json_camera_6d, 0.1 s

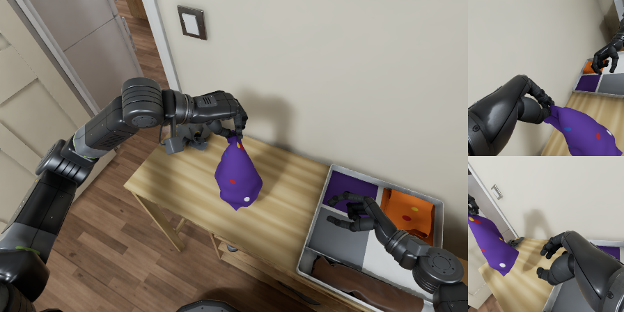R 249 137 641, -82 7 57, 23 -87 43, 25, tips 15 26 124, 24 67 125, 6 67 125, -10 41 66, -21 39 60. L 7 -55 594, 39 42 82, -84 52 14, 0, tips 15 -37 125, 24 -48 125, 7 -50 125, -10 -43 56, -22 -42 51. Base. Camera 1613, -5 -58 -81
{"right": {"position": [0.249, 0.137, 0.641], "rotation": [-0.526, -0.487, -0.697, 0.233, -0.871, 0.433], "gripper": 0.025, "thumb": [0.015, 0.026, 0.124], "index": [0.024, 0.067, 0.125], "middle": [0.006, 0.067, 0.125], "ring": [-0.010, 0.041, 0.066], "little": [-0.021, 0.039, 0.060]}, "left": {"position": [0.007, -0.055, 0.594], "rotation": [0.368, 0.746, -0.554, -0.844, 0.518, 0.136], "gripper": 0.000, "thumb": [0.015, -0.037, 0.125], "index": [0.024, -0.048, 0.125], "middle": [0.007, -0.050, 0.125], "ring": [-0.010, -0.043, 0.056], "little": [-0.022, -0.042, 0.051]}, "base": [0.000, 0.000, 0.000]}

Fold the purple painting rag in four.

{"right": {"position": [0.249, 0.137, 0.641], "rotation": [-0.526, -0.487, -0.697, 0.233, -0.871, 0.433], "gripper": 0.025, "thumb": [0.015, 0.027, 0.124], "index": [0.024, 0.066, 0.126], "middle": [0.006, 0.067, 0.125], "ring": [-0.010, 0.041, 0.066], "little": [-0.021, 0.039, 0.059]}, "left": {"position": [0.007, -0.055, 0.594], "rotation": [0.369, 0.746, -0.555, -0.844, 0.518, 0.136], "gripper": 0.000, "thumb": [0.017, -0.053, 0.119], "index": [0.022, -0.041, 0.122], "middle": [0.006, -0.045, 0.122], "ring": [-0.010, -0.042, 0.056], "little": [-0.021, -0.041, 0.051]}, "base": [0.000, 0.000, 0.000]}
